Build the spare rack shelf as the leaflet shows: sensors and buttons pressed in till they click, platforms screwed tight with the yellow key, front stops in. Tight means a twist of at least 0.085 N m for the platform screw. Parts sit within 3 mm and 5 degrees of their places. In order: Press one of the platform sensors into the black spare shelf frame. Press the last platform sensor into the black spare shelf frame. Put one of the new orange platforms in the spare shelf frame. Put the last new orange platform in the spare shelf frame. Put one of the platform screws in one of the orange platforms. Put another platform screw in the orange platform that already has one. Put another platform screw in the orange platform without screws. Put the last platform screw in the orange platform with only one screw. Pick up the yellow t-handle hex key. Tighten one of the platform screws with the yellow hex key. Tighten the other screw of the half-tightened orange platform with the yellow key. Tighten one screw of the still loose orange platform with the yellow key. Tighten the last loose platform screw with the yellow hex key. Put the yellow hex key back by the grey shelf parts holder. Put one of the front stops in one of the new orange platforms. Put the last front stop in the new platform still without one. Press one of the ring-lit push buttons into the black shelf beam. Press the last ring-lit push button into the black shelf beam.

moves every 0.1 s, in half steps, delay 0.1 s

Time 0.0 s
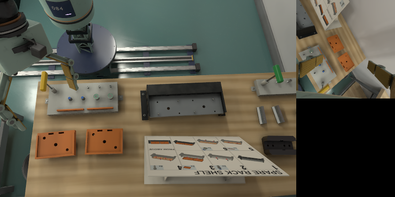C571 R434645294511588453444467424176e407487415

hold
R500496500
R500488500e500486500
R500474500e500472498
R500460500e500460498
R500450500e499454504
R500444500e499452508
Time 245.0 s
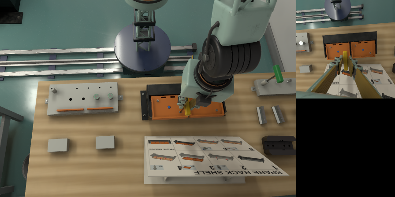C571 R544667305500600500599500486023e532486372

R500486502498498500500
R500488502498494500500
R500486502
hold
hold
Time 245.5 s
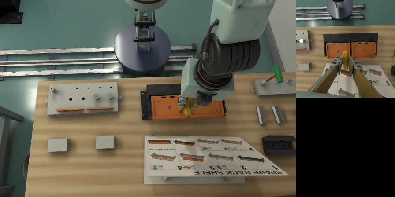C571 R544667305500600499600500490021e532486372

R500486502500498500500
R500488502500494500500
R500486502500496500500
hold
hold
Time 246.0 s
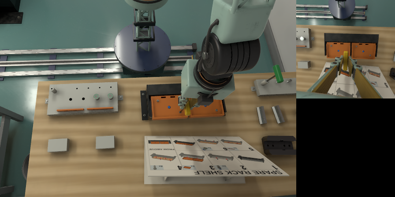C571 R544667305500600499600500496019e532486372

R500486500502498500500
R500488502500494500500
hold
R500488502
hold
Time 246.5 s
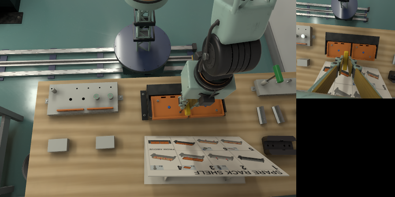C571 R544667305500600499600500501018e532486372

hold
R500492498502496500500
R500494500500488500500
R500490500500490500500
R500486502
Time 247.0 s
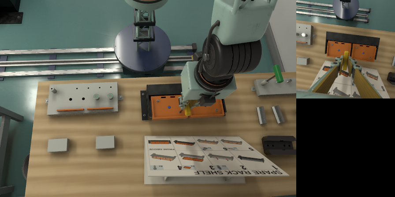C571 R544667305500600501600500506017e532486372

hold
R500500502500498500500
hold
hold
R500492500
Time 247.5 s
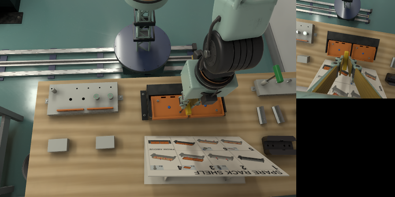C571 R544665305500600500600500509017e531485373

R498484502500494500500
R489480505502466500500
R476484511502438500500
R461490521500424500500
R448492527500424498500
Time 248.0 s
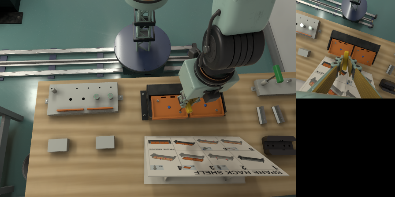C571 R542662306500600500595500531017e530482375

R441494532500424500500
R439500532502424500500
R441502532502424502500
R445502529502424502500
R458506522500446502500
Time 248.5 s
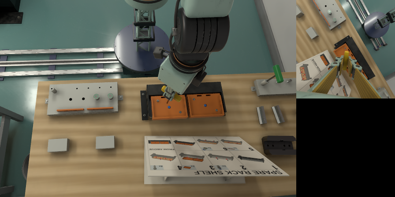C571 R528661314501600500554500584017e520478378

R471512516502476502500
R485510508
hold
hold
hold
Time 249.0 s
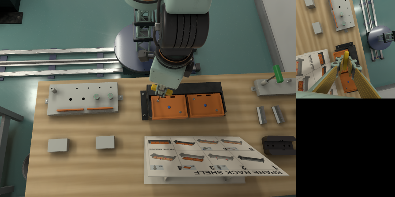C571 R521663317501600500532500595017e516478378

R500500500500498500500
R500500500
hold
hold
R500500502498468500500
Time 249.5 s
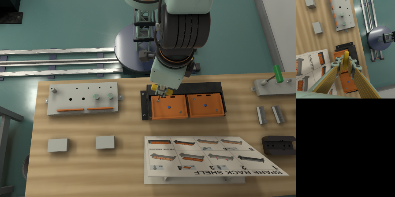C571 R521663317500600500531500595017e517478378

R500500500498436500500
R500500500498420500500
R500502498500422500500
R502502500500422502500
R500502500500422502500
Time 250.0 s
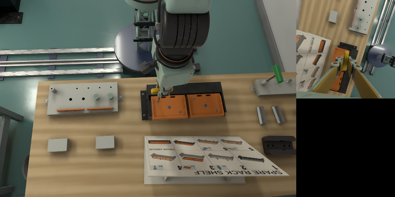C571 R521663317501600500474501597017e516478378

R498500498500422500500
R498500498500422500500
R500500498500420500500
R502500498500420500500
R500502498500420500500
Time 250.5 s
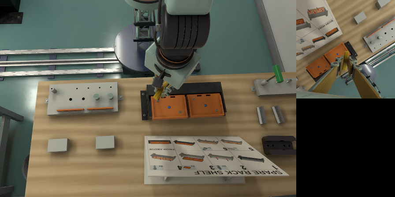C571 R521663317500600500417500556017e517478378

R500502500500426500500
R500500500500454500500
R500500498500482500500
hold
hold
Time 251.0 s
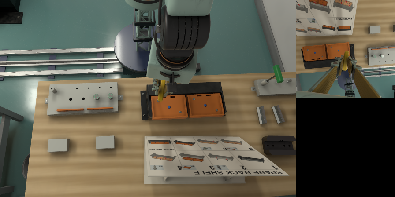C571 R521664316500600500401500516017e517478378

hold
hold
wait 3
R500502502
R498508502
R498514502
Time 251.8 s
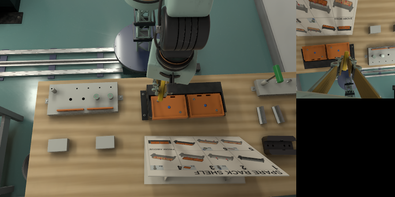C571 R521664317500600500401500516017e517479377

R500516500500504500500
R500510500500526500500
R500508502500546500500
R500508502500538500500
hold
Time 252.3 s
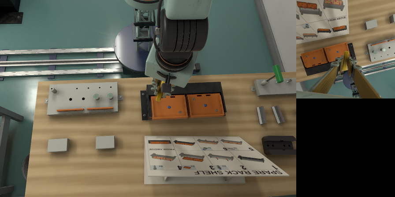C571 R521666316500600500407500536017e517480376

R500508500500504500500
R500508500
R500506500
R500502502
R500496502
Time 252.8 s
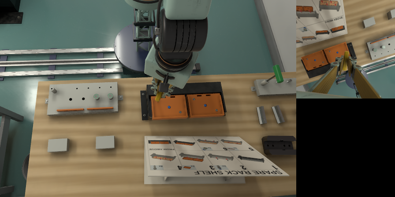C571 R521666317500600500408500539017e517480376

R500498500
R502502502500506500500
R500506500500534500500
R500506502500564500500
R500506500502582500500
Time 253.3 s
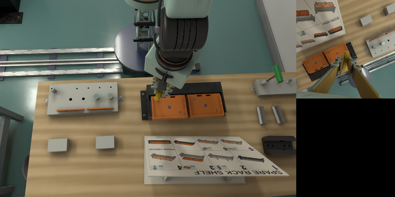C571 R521666317500600499415500553017e517479377

R500506500502586500500
R500506502500586500500
R500506500500584500500
R498506502500584498500
R498506498502568498500
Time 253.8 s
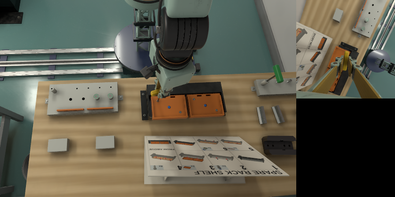C571 R521666317500600499475500597017e517479376

R500506500500536500500
hold
R502506500
hold
R500502500
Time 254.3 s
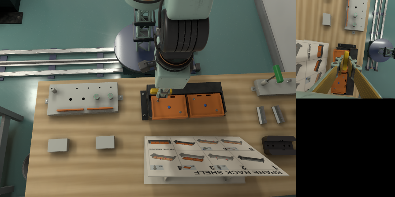C571 R521666317500600500498500600017e517480376

R500498500
R500496500
R500498500
R500504500500518500500
R500506500500550500500
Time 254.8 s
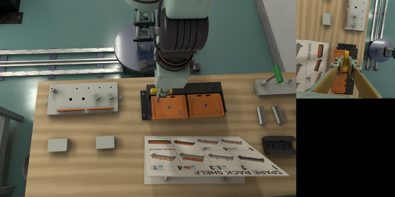C571 R521666317500600500499500600017e517479377

R502506500500576500500
R501506504498584500500
R500506502500586498500
R500506500500586498500
R500504498502586498500
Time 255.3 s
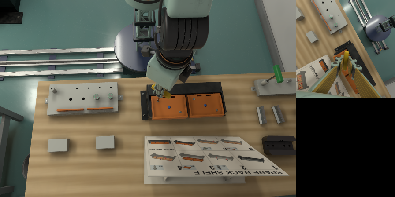C571 R521666317500600499563501578017e517479377

R502500500500580500500
R500500502498550500500
R500500502
R498500498502502498500
hold
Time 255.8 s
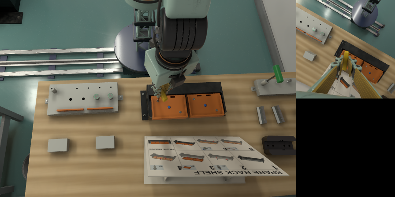C571 R521667317500600500591500542017e517480376

hold
R502500502498534502500
R502500500500568502500
R502500500502584500500
R500500500500584498500
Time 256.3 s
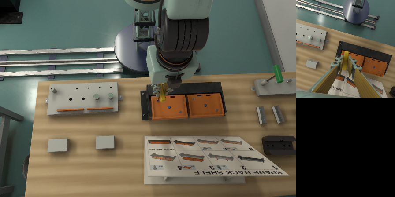C571 R521667317499600500599501513017e517480376

R500500502498584498500
R502500500500584500500
R502500498502584500500
R502500498502586500500
R500500502498586498500
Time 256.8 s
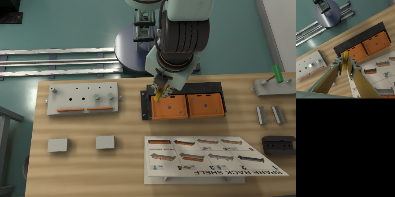C571 R521667317499600501580501441017e517480376

R500500502498584498500
R500500500500584498500
R500500500502584498500
R502500500502584500500
R502500498502584500500
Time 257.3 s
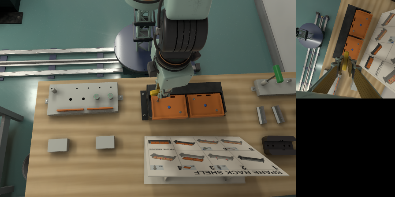C571 R521667317500600500517500401017e517480376

R502500498502584500500
R500500500500584498500
R500500502498586498500
R498500500500586498500
R498500500502584498500
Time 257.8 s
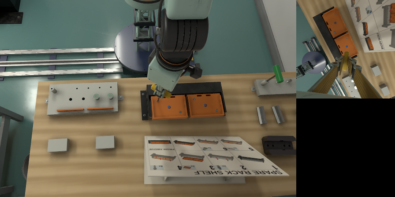C571 R521667317500600499443499418017e517480376

R500500500502584500500
R500500502500584500500
R502498500502564502500
R500492500502526500500
R500488500502482500500
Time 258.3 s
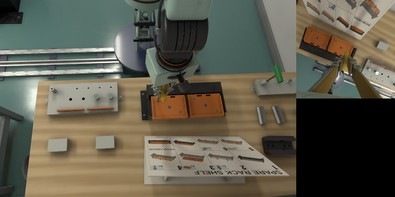C571 R521667316500600500405500470017e517480376

R498488502500444498500
R502496500500422500500
R502502500500416500500
R500500500500416500500
R500498500500416500500
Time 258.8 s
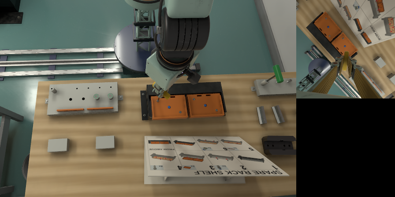C571 R521665317500600500435500424017e517479377

R500500500500416500500
R500498500500416500500
R500500500500416500500
R500500500500414500500
R500500502498414500500
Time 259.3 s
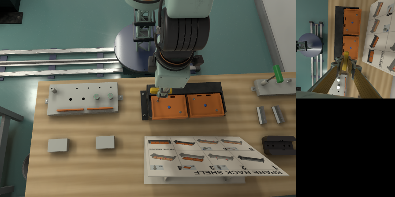C571 R521665317500600500506500400017e517479377

R500500500500414500500
R500500502500416500500
R498500502500416500500
R498500502500414500500
R498498500500414500500
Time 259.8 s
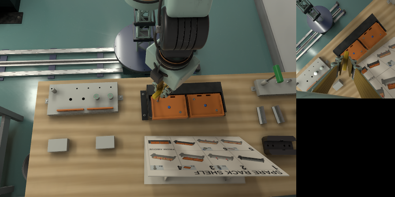C571 R521665317500600500574500433017e517479377

R500500500500414500500
R502500500500414502500
R500500500500414502500
R498500500500414500500
R498498500500416500500
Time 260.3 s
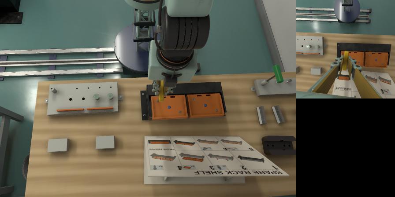C571 R521665317500600500600500504017e517479377

R500498500500416500500
R500500500500414500500
R498500500500414500500
R500500498500414500500
R500500498500414500500
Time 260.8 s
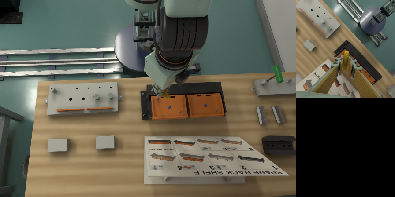C571 R520665317500600500569500573017e517479377

R500500498500416500500
R500500500500416500500
R500498500500414500500
R500500500498414500500
R500500498500414500500
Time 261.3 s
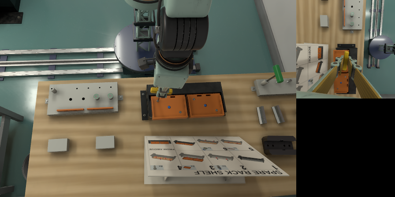C571 R521665317500600500498500600017e517479377

R500500498500414500500
R500500500500414500500
R500500500500416500500
R500502502498438500500
R500510498500470500500
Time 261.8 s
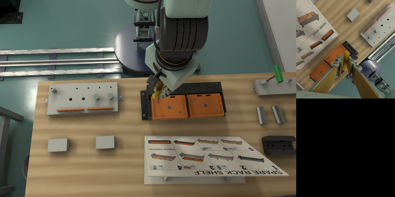C571 R521665317500600500430500571017e517479377

R500512500500492500500
hold
hold
R500500502500534500500
R500500500502566500500
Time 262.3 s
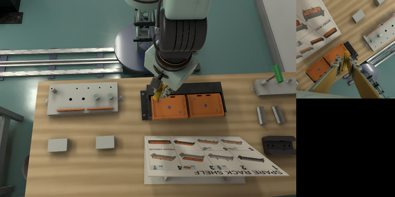C571 R521667317500600499426501567017e517480376

R500500500502582500500
R500500500502582500500
R500500502500582500500
R502500502500582500500
R502500502500584500500
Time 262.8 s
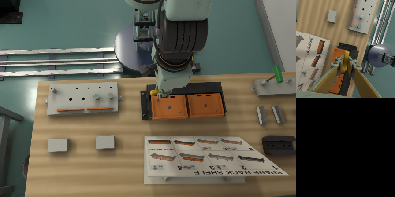C571 R521667317500600500490500599017e517480376

R500500500502584498500
R498500500503582496500
R498500502501582496500
R502500502500582500500
R502500500502584502500
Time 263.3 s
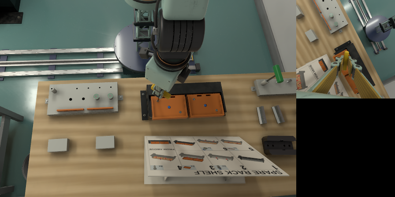C571 R520667317501600500561500580017e516480376

R502500500502584502500
R500500502500584498500
R499500504498582498500
R500500500502582498500
R502500498504582501500
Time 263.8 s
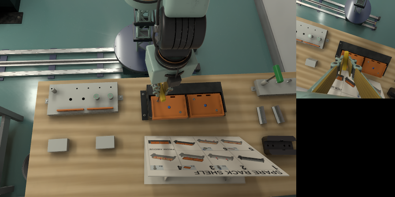C571 R521667317501600498599500517017e517479376

R500500498504584501500
R500500500500584500500
R500500500500584500500
R502500500500584500500
R502500500500582502500
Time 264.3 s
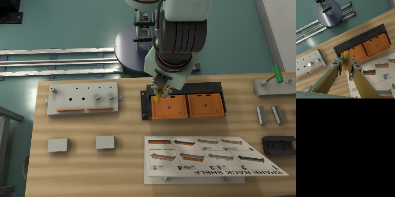C571 R521667317500600501583500444017e517480376

R500500500500582500500
R498500498502584498500
R498500500500584498500
R500500500500582500500
R502500502500582502500
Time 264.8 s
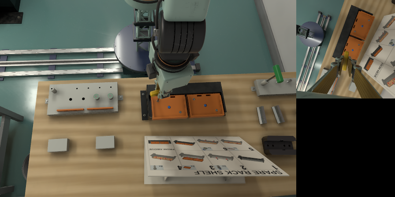C571 R521667317501600500522500403017e516480376

R502500500502584502500
R500500500500584500500
R500500500500582500500
R500500500500584500500
R500500498502584500500
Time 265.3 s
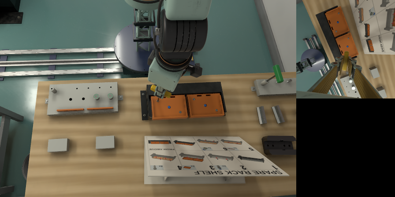C571 R521667317500600500450500413017e517480376

R500500498502582500500
R500500500500582500500
R499500504498580500500
R499494504
R500488498504504501500
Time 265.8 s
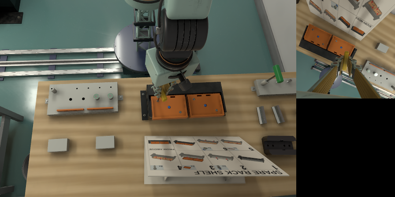C571 R521667317500600498405500468017e517480376

R501488496506460501500
R500496498502432500500
R500500502498418500500
R502500502498416500500
R502498502498416500500
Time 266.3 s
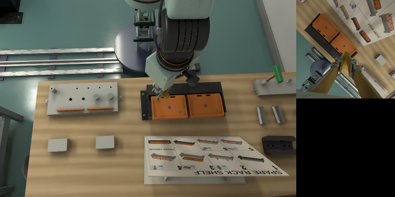C571 R521665317500600500430500428017e517479377

R500500500500416500500
R500500502500416500500
R500500500500416500500
R500500500500416500500
R498498502500414500500
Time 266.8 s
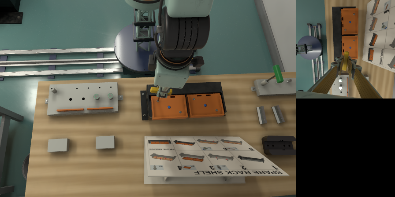C571 R521665317500600499499499400017e517479377

R498500502500414500500
R500500500500416500500
R500500500500416500500
R498500500500414500500
R498500500500414500500
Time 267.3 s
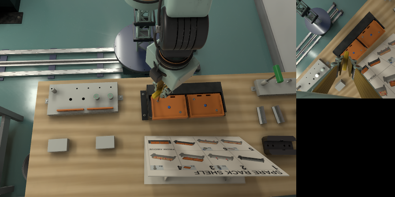C571 R521665317500600500569499428017e517479377

R500500500500414502500
R502500500500414502500
R500498500500414502500
R498498500500414500500
R498500500500414500500
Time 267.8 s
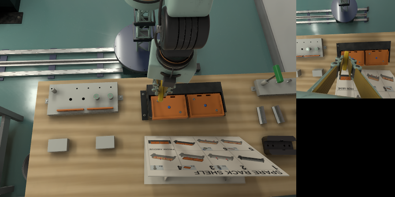C571 R521665317500600500600500497017e517479377

R500500500500416500500
R500500500500416500500
R500500500500414500500
R498500500500414500500
R498500498500414500500
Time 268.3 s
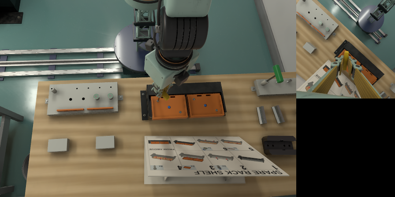C571 R521665317500600500574500568017e517479377

R500500498500416500500
R500500500500414500500
R502500500500414502500
R502498500500414502500
R500498498500414500500
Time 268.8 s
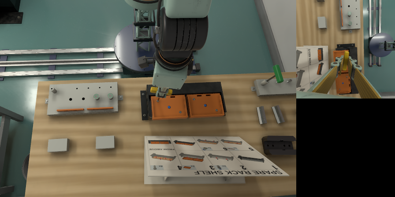C571 R521665317500600500505500600017e517479377

R500500498500416500500
R500500500500416500500
R502500500500414500500
R500500500500422500500
R500508498500452500500
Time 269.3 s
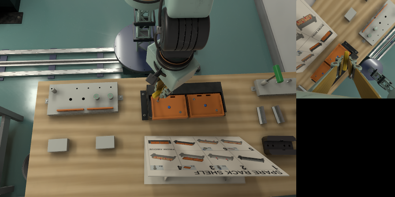C571 R521665317500600500434500575017e517479377

R500512500
R500510500
hold
hold
R498500502500504498500
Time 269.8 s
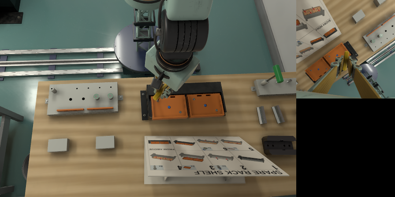C571 R521667317500600499425500566017e517480376

R498500502500534498500
R500500502500566500500
R500500500502584500500
R500500498504584501500
R500500500502584498500
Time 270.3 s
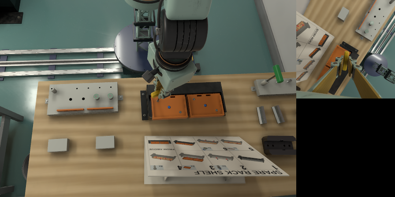C571 R521667317500600500462500593017e517480376

R502500500500586500500
R499500504498586500500
R500500500500586500500
R500500500502586498500
R500500500502586498500
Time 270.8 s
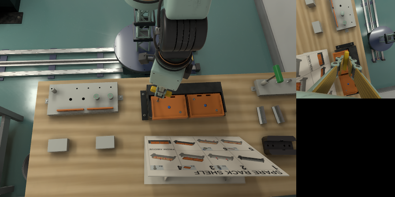C571 R521667317500600500538500593017e517480376

R502500502500586500500
R500500502500586500500
R502500498502586500500
R502500500502586500500
R502500500500586500500
